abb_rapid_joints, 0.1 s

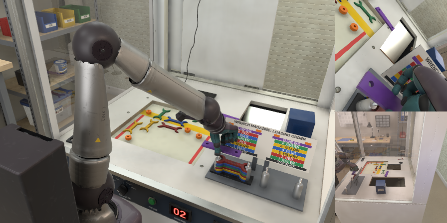R joints 9 11 -27 117 51 22 -80, 458 -218 98, 1 -21 -98, 100 -1 1, 15, tips 17 26 106, 18 67 107, 7 45 64, -10 43 56, -22 42 51. Torso joints 605. Base. Camera -337 -417 693, 78 40 -49, 46 -89 1
MoveAbsJ [9.0,11.2,-27.5,117.4,50.9,21.9,-80.5], vmax, fine, tool0;
g_MoveTo 15.0;
Set_thumb [16.6,25.6,106.0];
Set_index [17.5,66.6,107.4];
Set_middle [6.6,44.6,63.6];
Set_ring [-10.2,42.8,56.3];
Set_little [-22.0,41.7,51.1];
Set_torso [604.8];
Set_base [0.0,0.0,0.0];

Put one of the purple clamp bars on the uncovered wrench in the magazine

MoveAbsJ [14.8,15.8,-27.9,113.4,58.7,26.2,-91.0], vmax, fine, tool0;
g_MoveTo 0.2;
Set_thumb [16.6,31.1,104.0];
Set_index [18.4,59.9,104.9];
Set_middle [6.6,44.6,62.6];
Set_ring [-10.2,42.9,55.7];
Set_little [-21.6,41.7,51.0];
